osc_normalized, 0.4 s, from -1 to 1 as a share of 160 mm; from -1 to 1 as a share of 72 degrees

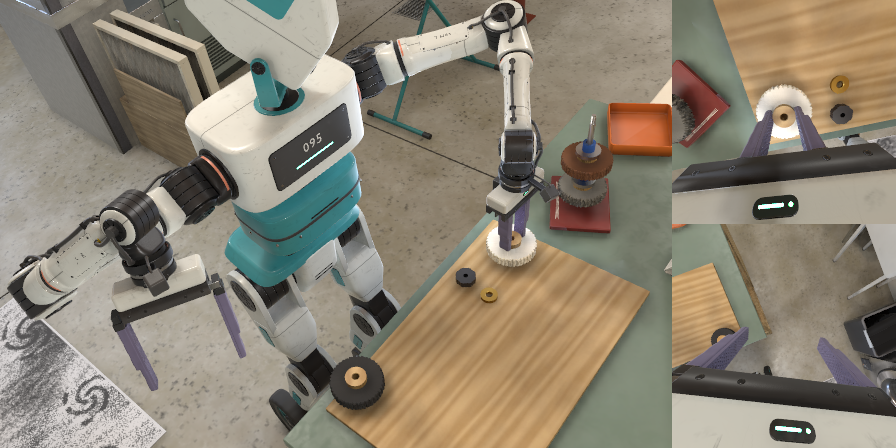R 368 -443 340, 31 -14 -94, -42 -91 0, 128. L 449 250 74, 0 0 -100, 0 -100 0, 40. Camera 982 -548 1166, -57 39 -72, 68 72 -15

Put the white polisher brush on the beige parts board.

[0.000, 0.000, 0.000, 0.000, 0.000, 0.000, -1.00, 0.000, -0.008, -0.069, 0.000, 0.000, 0.000, 0.50]
